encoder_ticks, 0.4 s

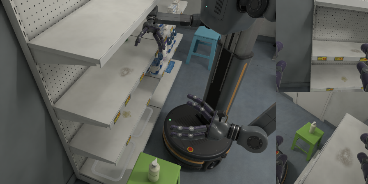R joints -35 2 33 125 -100 90 161, 386 -218 1042, 40 77 -50, 90 -24 35, 151, tips 22 -87 176, 22 87 176, -22 87 176, -22 -87 176. L joints 9 98 -62 99 34 63 125, 546 427 1116, 61 -79 -7, -79 -61 8, 151, tips 22 88 176, 22 -88 176, -22 -88 176, -22 88 176. Torso joints 806. Camera 933 890 1780, -28 -68 -68, -92 39 -1
1649,2070,2421,3465,907,3075,3879,151,22,-87,176,22,87,176,-22,87,176,-22,-87,176,2148,3164,1346,3179,2433,2767,3467,151,22,88,176,22,-88,176,-22,-88,176,-22,88,176,806

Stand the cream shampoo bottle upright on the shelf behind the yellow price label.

1652,2071,2427,3477,910,3083,3893,151,22,-87,176,22,87,176,-22,87,176,-22,-87,176,2151,3180,1348,3191,2439,2767,3470,151,22,88,176,22,-88,176,-22,-88,176,-22,88,176,766
